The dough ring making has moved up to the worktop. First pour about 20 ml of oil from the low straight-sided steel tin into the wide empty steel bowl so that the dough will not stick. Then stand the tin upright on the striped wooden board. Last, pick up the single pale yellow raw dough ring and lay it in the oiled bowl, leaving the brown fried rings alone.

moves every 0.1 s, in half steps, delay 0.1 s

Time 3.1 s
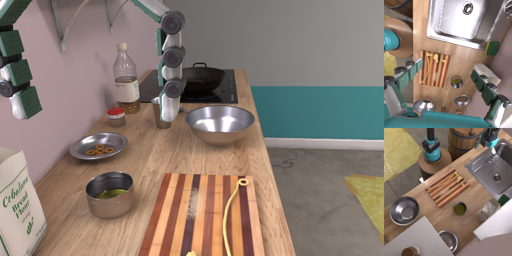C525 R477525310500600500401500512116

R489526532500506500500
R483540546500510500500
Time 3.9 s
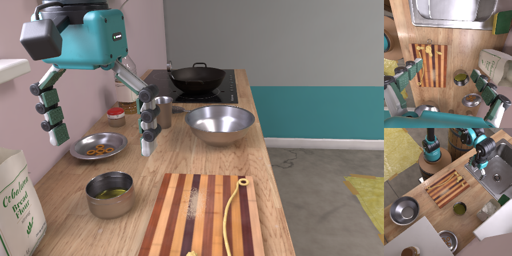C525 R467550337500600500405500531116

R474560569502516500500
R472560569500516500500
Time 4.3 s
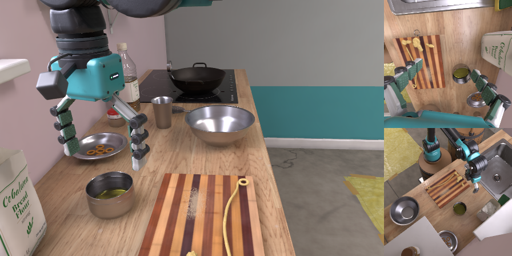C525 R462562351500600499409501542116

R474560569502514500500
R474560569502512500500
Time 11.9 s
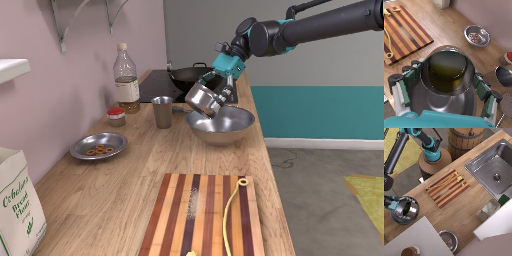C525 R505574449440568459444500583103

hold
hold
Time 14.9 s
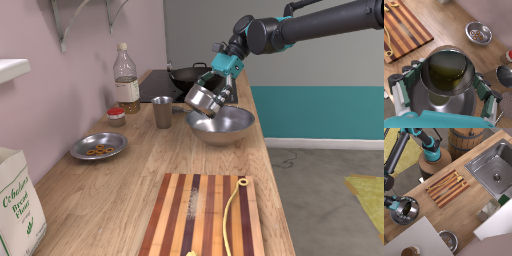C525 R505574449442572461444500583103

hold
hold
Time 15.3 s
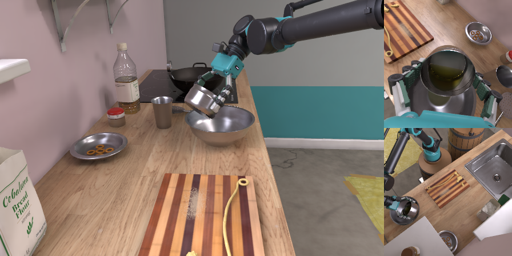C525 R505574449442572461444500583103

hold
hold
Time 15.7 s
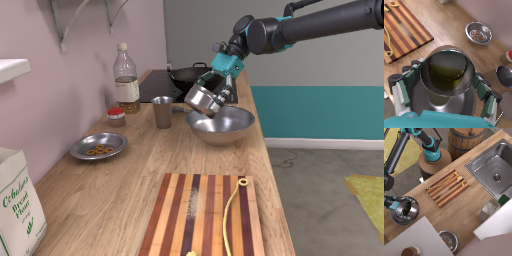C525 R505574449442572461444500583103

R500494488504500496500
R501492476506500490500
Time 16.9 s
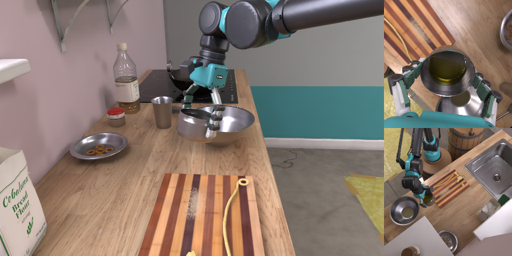C525 R499581407484598490444500583103

R490540414515500478500
R492540414513500480500
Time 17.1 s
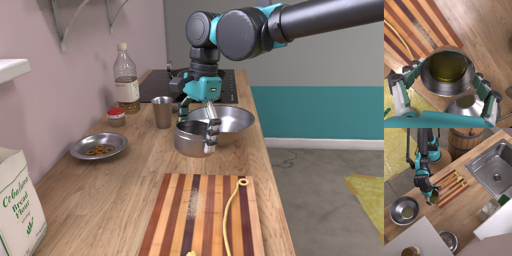C525 R498584400490599494444499583103

R494540420510500484500
R494542432506500488500
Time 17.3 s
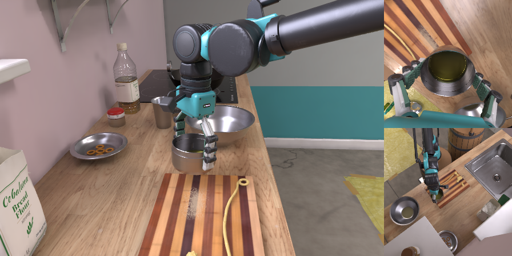C525 R497591390498600500444499583103

R495542458502500494500
R499538480500500498500
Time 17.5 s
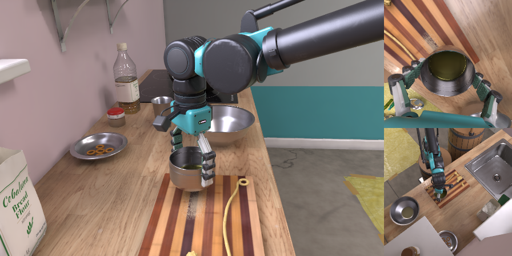C525 R496595386500600501444499583103

R500528494
R502518498
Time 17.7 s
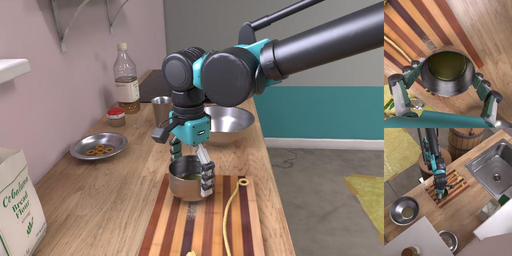C525 R496598386500600500444500583103

hold
R502498498
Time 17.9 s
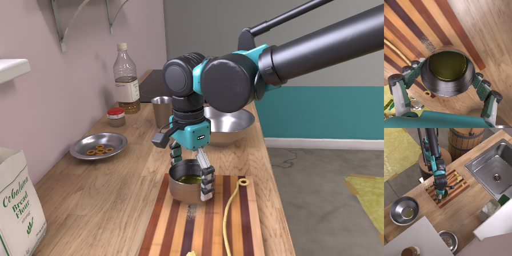C525 R496600386500600500444500583103

hold
hold
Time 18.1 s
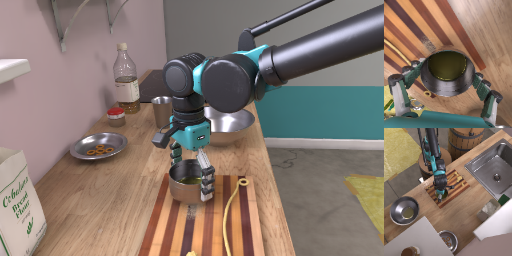C525 R496600386500600500444500583103

hold
hold
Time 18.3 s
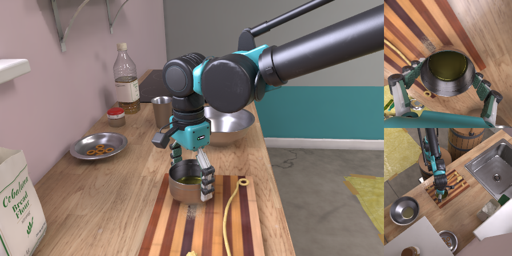C525 R496600386500600500444500583103

hold
hold
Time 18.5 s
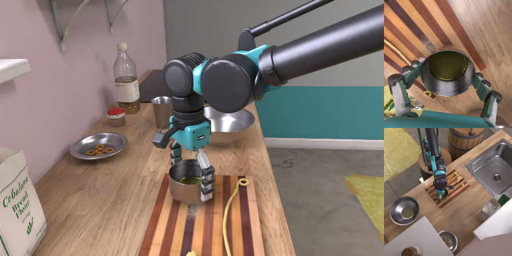C525 R496600386500600500444500583103

hold
hold
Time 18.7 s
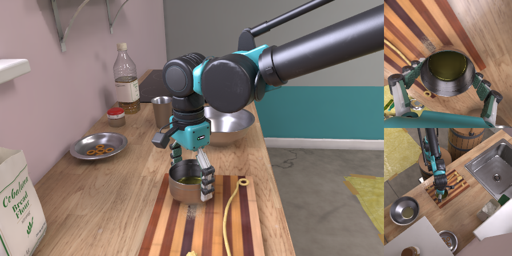C525 R496600386500600500444500583103

hold
hold
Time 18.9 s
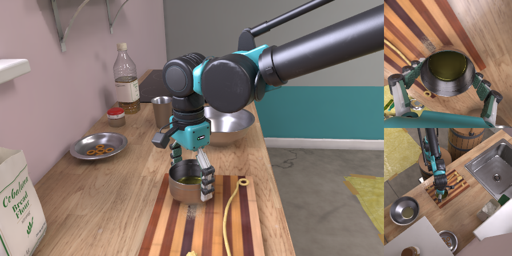C525 R496600386500600500444500583103

hold
hold
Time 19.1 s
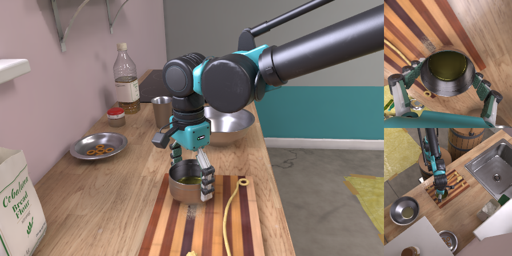C525 R496600386500600500444500583103

R502498500500500500514
hold
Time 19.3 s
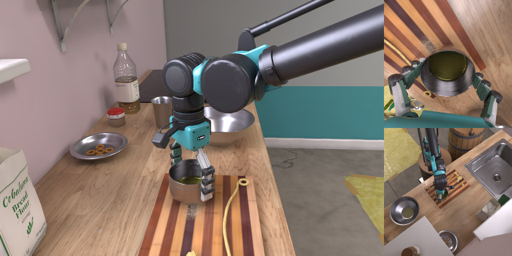C525 R496600386500600500444500583103

hold
hold
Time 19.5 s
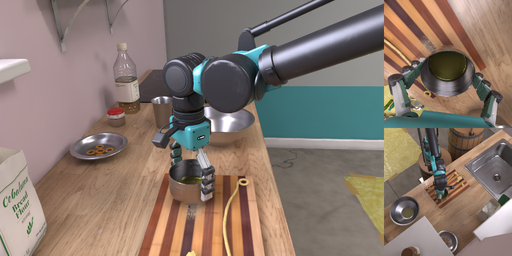C525 R496600386500600500444500583108

R502498498
hold
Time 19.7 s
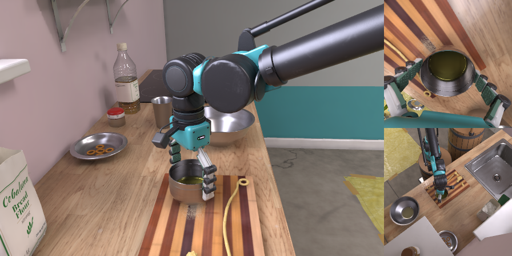C525 R496600386500600500444500583116

hold
hold
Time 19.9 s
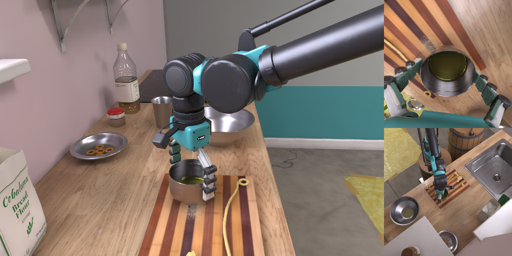C525 R496600386500600500444500583116

R500482498
R502462498500500500495
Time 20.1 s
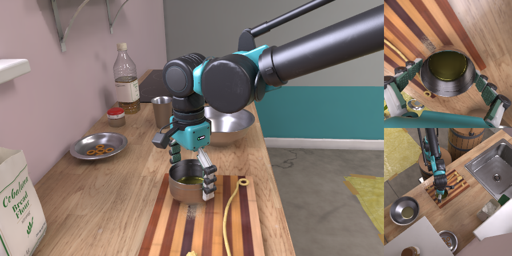C525 R496597386500600500444500583116

R508438500500502500500
R520426505500506500467
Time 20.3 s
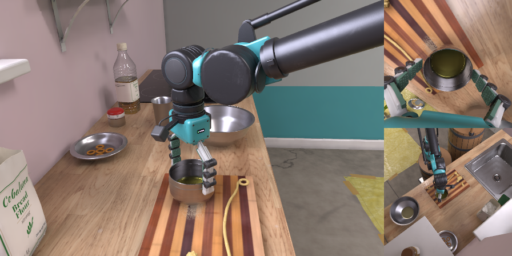C525 R497592386500600500445500583116

R552440513500516500500
R581464520502526500460
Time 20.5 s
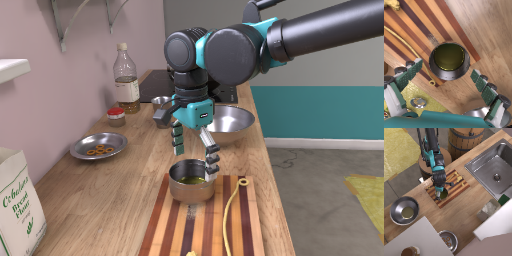C525 R502585387500600500450500586113

R595496523502530500460
R593522522500530500460
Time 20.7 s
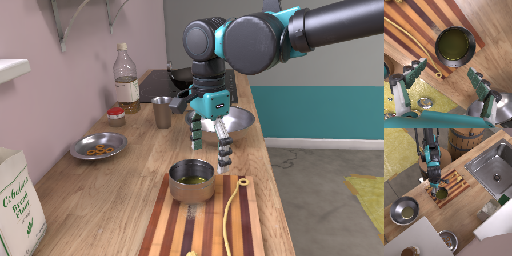C525 R512584389500600500460500592089

R583538522500526500460
R570542518500520498474
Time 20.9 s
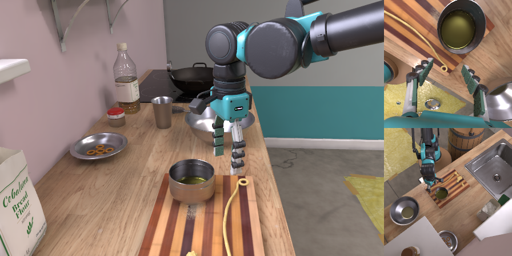C525 R521589392499600500469500595059

R546536511502514498500
R522526505502508498500
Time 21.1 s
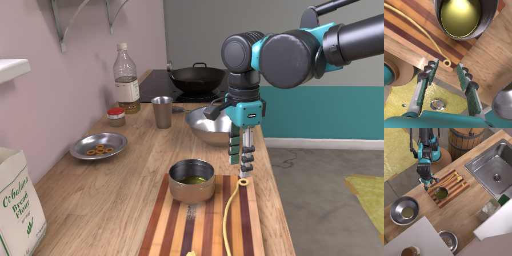C525 R527594393500600500475500597048

R508514500
hold
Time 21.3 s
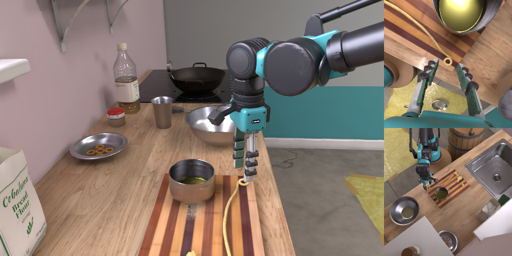C525 R528595393500600500476500597048

hold
hold
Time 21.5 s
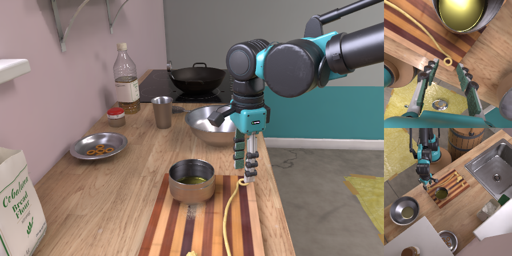C525 R528595393500600500476500597048

hold
hold
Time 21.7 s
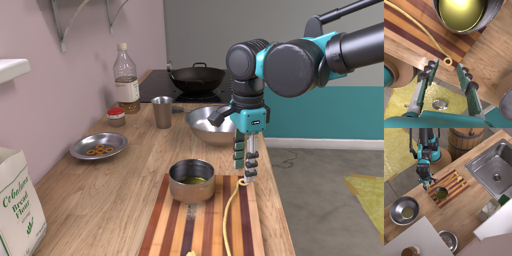C525 R528595393500600500476500597048

R500500500
hold
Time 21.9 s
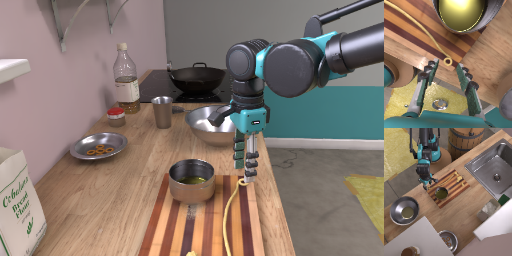C525 R528595394500600500476500597048

hold
hold
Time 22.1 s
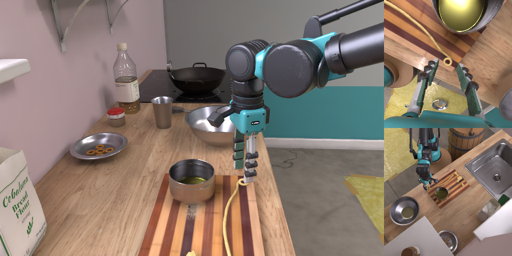C525 R528595394500600500476500597048

R500512498500500500496
R500524498500500502494
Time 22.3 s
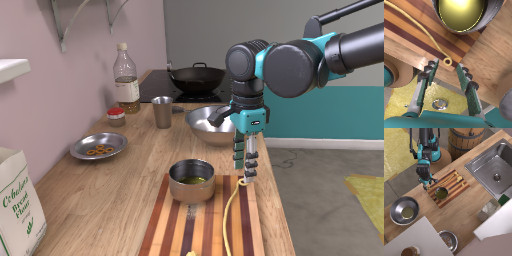C525 R528597393500600500476500597048

R500524498
R500518500498500500504
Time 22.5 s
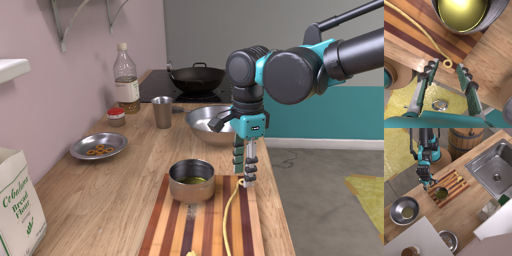C525 R528600393500600500476500597044

R500508500
R500500498500500500500
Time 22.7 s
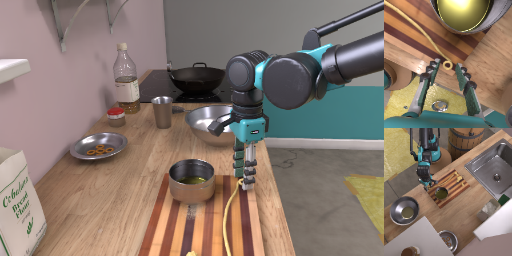C525 R527601394500600499476500597042

hold
R502498498500500500480
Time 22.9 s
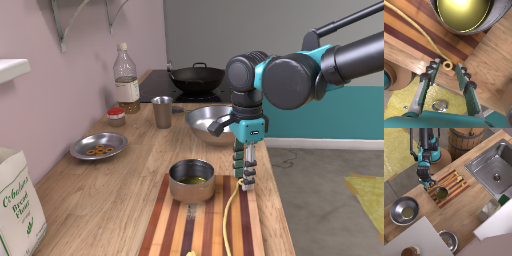C525 R527601393500600500476500597041

hold
R500498500
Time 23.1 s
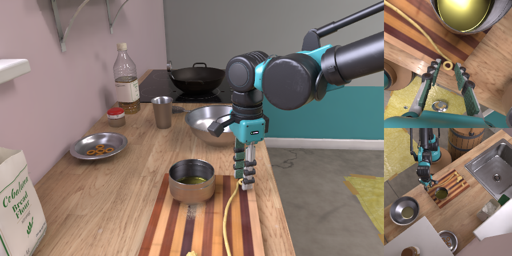C525 R527601393500600500476500597026

hold
hold
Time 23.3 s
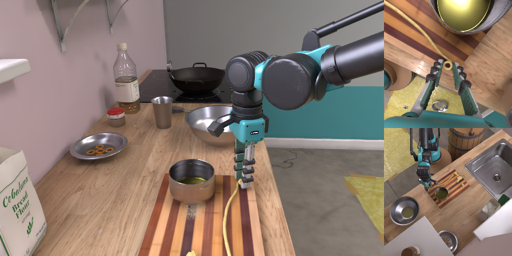C525 R527601394500600500476500597025

R502498498500500500496
hold
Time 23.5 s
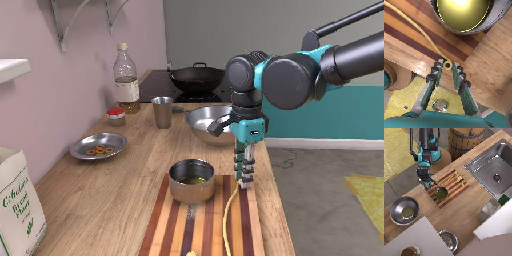C525 R527601393500600500476500597024

hold
hold
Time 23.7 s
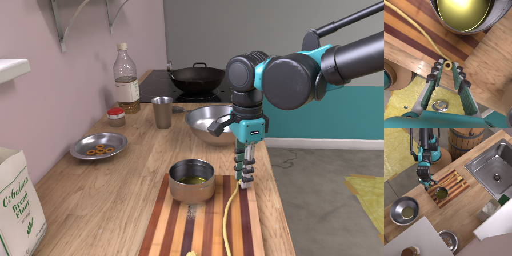C525 R527601393500600500476500597023

R500482500
R500466504
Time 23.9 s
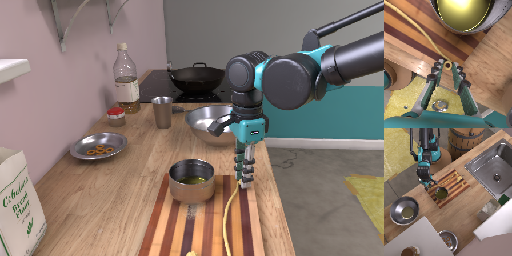C525 R527599394500600500476500597023

R497454524
R493446550
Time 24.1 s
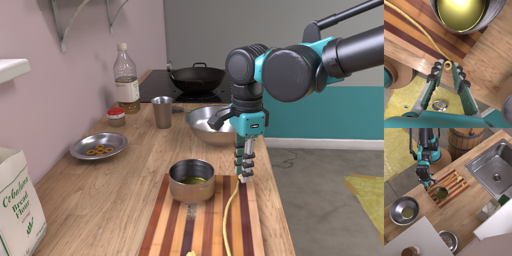C525 R527595396500600500476500597023

R488444570500500500496
R486446580502500500509
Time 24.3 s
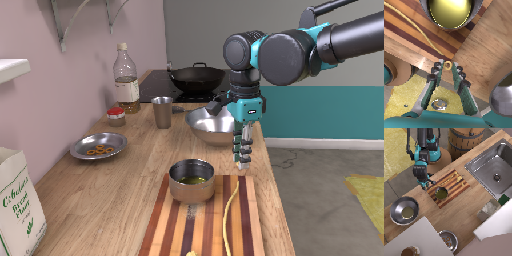C525 R526589403500600499476501597023

R488448586502500500500
R488452588
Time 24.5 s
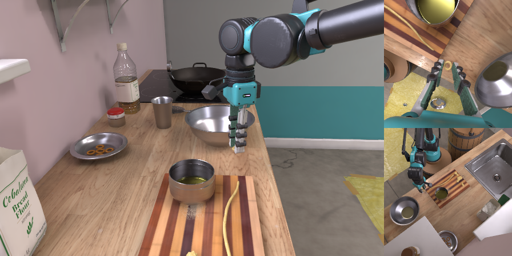C525 R525583413500600499476501597023

R486464592
R486478594
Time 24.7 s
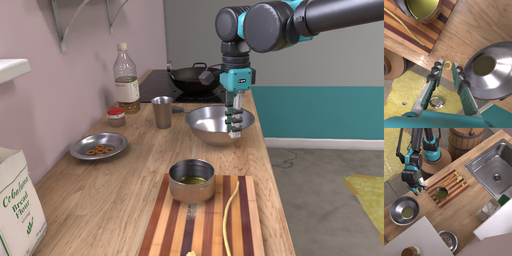C525 R523579423500600499476501597023

R485496596
R485512596
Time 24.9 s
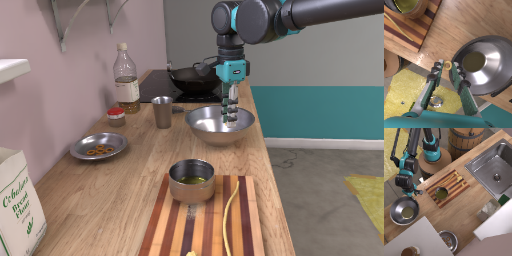C525 R522578434500600499476501597023

R488534588
R488554578
